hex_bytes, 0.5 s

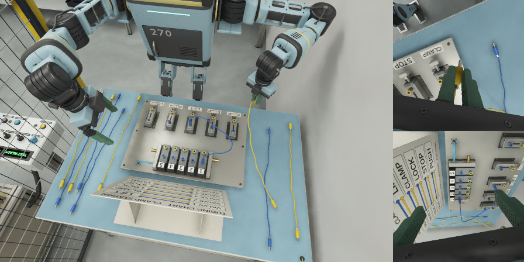R -258 572 364, 37 93 4, -9 -1 100, 110. L 269 747 608, 2 100 2, 72 0 -70, 11. Base. Camera 911, 1 86 51, 100 -1 0

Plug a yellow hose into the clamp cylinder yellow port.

8008008008008008000007027506EF84851CB7AFF2800800800
